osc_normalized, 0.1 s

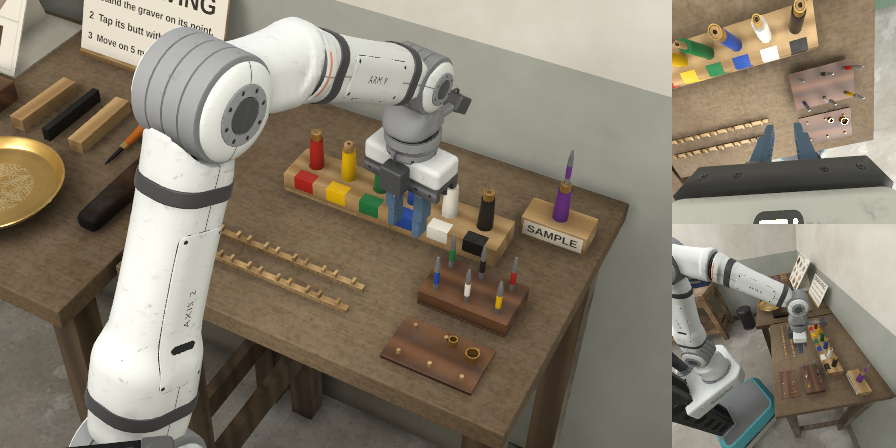R 403 -339 136, 1 1 -100, -71 -70 -1, 27. Base. Camera -566 -135 1039, 73 -8 -68, -12 -99 -1

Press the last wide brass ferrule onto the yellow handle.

[-0.136, -0.064, -0.009, -0.004, 0.001, -0.034, 0.50, 0.000, 0.000, 0.000]
